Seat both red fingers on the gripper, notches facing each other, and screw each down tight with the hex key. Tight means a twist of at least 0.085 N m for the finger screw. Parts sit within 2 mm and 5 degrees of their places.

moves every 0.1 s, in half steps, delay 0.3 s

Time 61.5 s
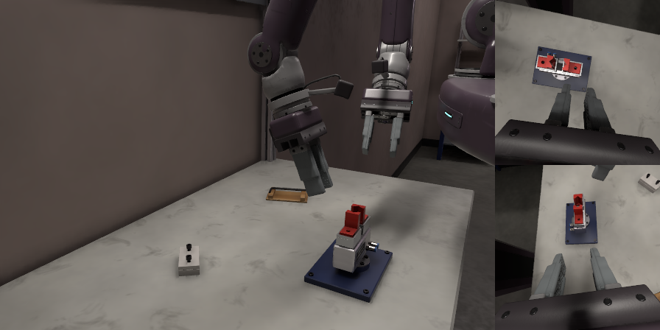C517 R565550435476579444408500540041e585436464 L526557400532593481448501414024e540445390

L380542501512500522500
L382548499512502522500
L396556499512502522500
L416562501512500524500
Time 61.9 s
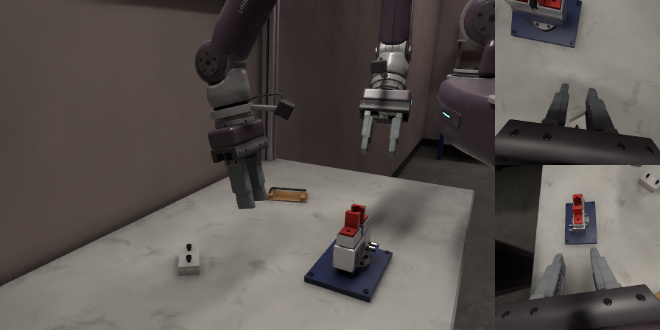C517 R565551435476579444408500540041e585436464 L499564400520597489448500414029e529454386

L448556503510500520500
L478544502508500514500
L496526502
L502510500502500504500
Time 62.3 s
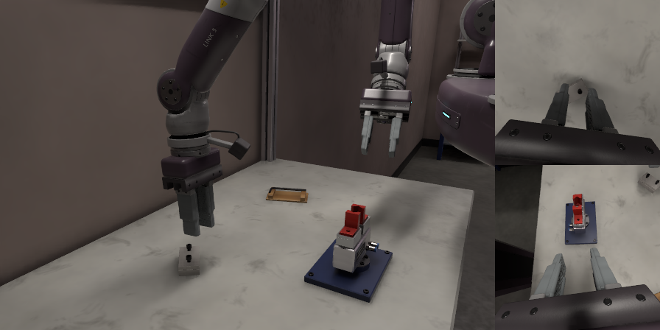C517 R565551435476579444408500540041e586436464 L478576400505600497448500415029e520467384

hold
hold
hold
hold
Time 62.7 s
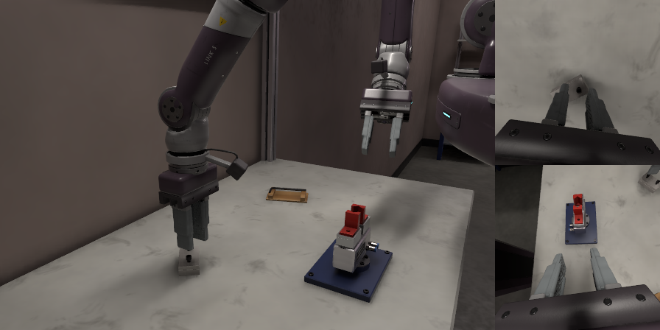C517 R565550435476579444408500540041e586436464 L476581400501600500448500415029e519472383

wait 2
Re508502494 L500510498500500502494
L498522496500498502491
L500524496
L500520498
L502518498
